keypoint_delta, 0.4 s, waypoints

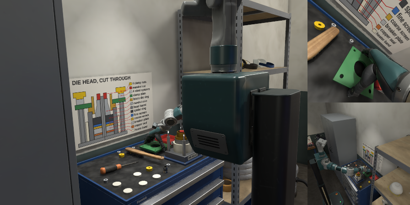R -13 485 1355, -4 100 4, -71 -5 70, 96, tips 16 -24 116, 21 119 116, 4 118 118, -13 118 115, -28 111 98. Base. Camera 496, -1 16 99, 100 4 0

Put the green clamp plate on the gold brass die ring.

R498494501502500499503502499t498510504i500484506m500492502r501489504l500500500 B500500500
